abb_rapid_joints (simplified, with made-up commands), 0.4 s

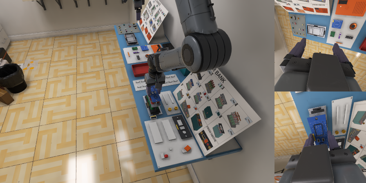R joints -20 53 -63 111 -4 -56 7, 58 -230 942, 0 0 -100, 94 -34 0, 48. L joints -24 29 -12 125 5 -90 -7, 325 329 1114, 20 30 -93, -41 -84 -35, 94. Torso joints 757. Base. Camera -364 -709 1622, 37 57 -73, 83 -55 0
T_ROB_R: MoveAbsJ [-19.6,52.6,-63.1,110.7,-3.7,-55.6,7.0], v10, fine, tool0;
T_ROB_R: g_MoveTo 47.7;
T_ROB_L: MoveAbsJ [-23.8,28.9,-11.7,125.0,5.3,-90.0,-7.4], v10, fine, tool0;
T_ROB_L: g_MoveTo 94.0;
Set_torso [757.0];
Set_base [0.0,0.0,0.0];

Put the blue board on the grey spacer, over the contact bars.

T_ROB_R: MoveAbsJ [-19.2,51.3,-63.3,108.4,-3.4,-54.5,6.4], v30, fine, tool0;
T_ROB_R: g_MoveTo 37.7;
